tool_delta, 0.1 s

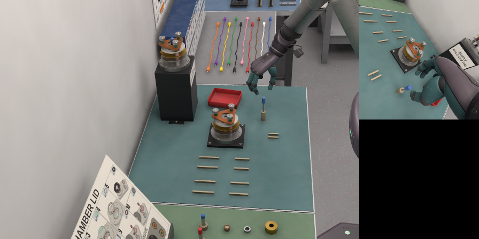R 217 1034 1539, -1 100 -1, -95 -1 -31, 40, tips 15 19 124, 24 74 125, 6 75 125, -10 40 66, -21 39 60. Base. Camera 1180, -5 60 80, 100 8 0

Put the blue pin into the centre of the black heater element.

R498496502500501495501t500499500i500500500m500500500r500500500l500500500 B500500500
